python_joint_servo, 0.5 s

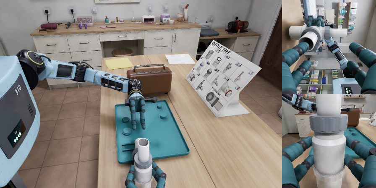R joints 38 53 -60 89 -20 61 163, 451 -92 103, -3 100 0, 100 3 0, 47, tips 19 -31 130, 19 31 131, -19 31 131, -19 -32 131. L joints 38 53 -52 92 -26 62 -97, 462 89 159, -5 -100 0, -1 0 100, 66, tips 19 41 131, 19 -41 131, -19 -41 131, -19 41 131. Torso joints 705. Base. Camera 398 -419 608, 12 83 -55, 99 -15 -1
right.servo_j([0.657, 0.931, -1.054, 1.546, -0.354, 1.073, 2.838])
right.gripper.move(0.047)
right.move_thumb(0.019, -0.031, 0.130)
right.move_index(0.019, 0.031, 0.131)
right.move_middle(-0.019, 0.031, 0.131)
right.move_ring(-0.019, -0.032, 0.131)
left.servo_j([0.667, 0.921, -0.901, 1.611, -0.455, 1.089, -1.687])
left.gripper.move(0.066)
left.move_thumb(0.019, 0.041, 0.131)
left.move_index(0.019, -0.041, 0.131)
left.move_middle(-0.019, -0.041, 0.131)
left.move_ring(-0.019, 0.041, 0.131)
torso.move(0.705)
base.move(0.000, 0.000, 0.000)

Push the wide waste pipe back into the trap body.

right.servo_j([0.645, 0.906, -1.063, 1.503, -0.358, 1.087, 2.812])
right.gripper.move(0.033)
right.move_thumb(0.019, -0.029, 0.130)
right.move_index(0.019, 0.027, 0.130)
right.move_middle(-0.019, 0.027, 0.130)
right.move_ring(-0.019, -0.028, 0.130)
left.servo_j([0.675, 0.963, -0.873, 1.614, -0.430, 1.131, -1.667])
left.move_thumb(0.019, 0.042, 0.131)
left.move_ring(-0.019, 0.042, 0.131)
